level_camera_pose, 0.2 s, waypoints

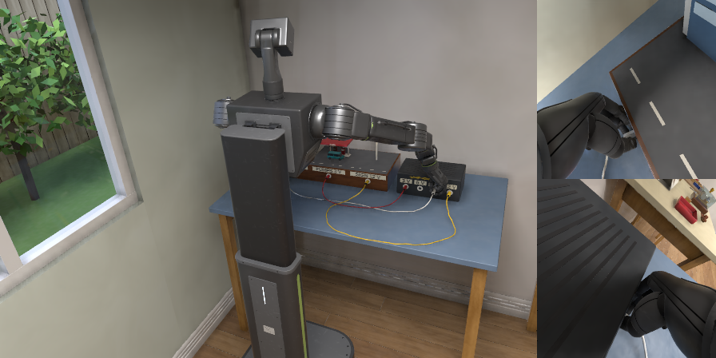R 601 958 1603, -19 96 18, 84 25 -48, 8, tips 13 27 104, 16 47 105, 5 48 104, -8 36 47, -18 35 42. L 2 957 1922, 39 91 -14, 87 -41 -26, 7, tips 9 -28 104, 21 -46 105, 5 -50 105, -8 -36 47, -18 -35 42. Base. Camera 1806, -5 46 89, 99 11 0
R650740651481596518584525452008t500500500i500500500m500500500r500500500l500500500 L501739730539591486587459474007t500500500i500500500m500500500r500500500l500500500 B500500500

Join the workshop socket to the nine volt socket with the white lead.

R650740651481597518584525451000t504514495i501492497m500496498 L500739730539591486587459474000t506487496i497508497m500507497l501501501
